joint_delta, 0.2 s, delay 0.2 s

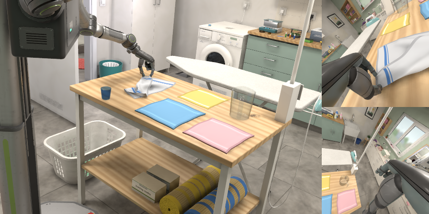R joints 118 4 40 12 -116 29, 708 69 1697, 0 0 -100, 100 0 0, 114, tips 18 -13 147, 25 124 148, 5 125 149, -15 125 145, -33 123 122. L joints 2 57 50 102 -43 -64, 477 789 879, 9 -1 -100, -99 11 -9, 15, tips 18 -32 147, 18 -79 149, 8 -52 88, -11 -48 79, -25 -46 71. Torso joints 928. Camera 369 -1371 1618, 9 91 -41, 100 -7 7

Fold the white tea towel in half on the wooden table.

R502500497500502500500 L478499502570518442493t500496501i500507500m500500500r500500500l500500499
